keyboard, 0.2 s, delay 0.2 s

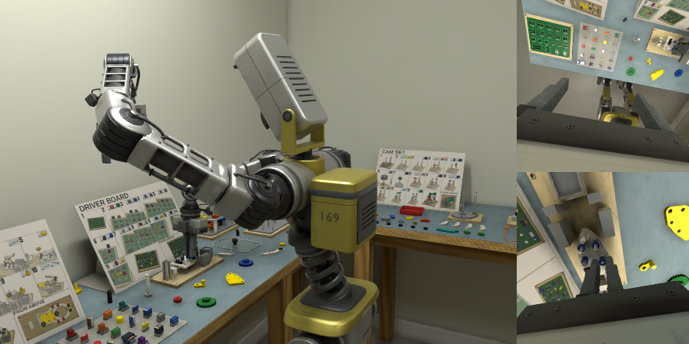R -242 557 1504, -5 99 -9, 86 0 -51, 12. L -325 167 1138, 0 100 0, 52 0 85, 110. Base. Camera 629, 0 19 98, 100 2 0

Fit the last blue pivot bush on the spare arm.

R> f5 w1 x12
